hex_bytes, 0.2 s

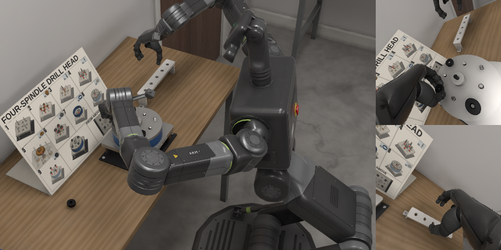R -142 1209 1633, -1 100 -1, -88 0 47, 59, tips 15 10 124, 24 84 125, 6 84 125, -10 40 66, -22 39 60. L -229 1264 1349, 0 100 0, 39 0 -92, 16, tips 17 -30 124, 23 -60 125, 3 -61 125, -10 -43 56, -22 -42 51. Camera 1391, 0 68 73, 100 0 0

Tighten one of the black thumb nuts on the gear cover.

7FF8008008008008006238008008008008008008008008008008008008008008008027FE8067F88078F3FE88008008008008008008028117F3800800800800800800
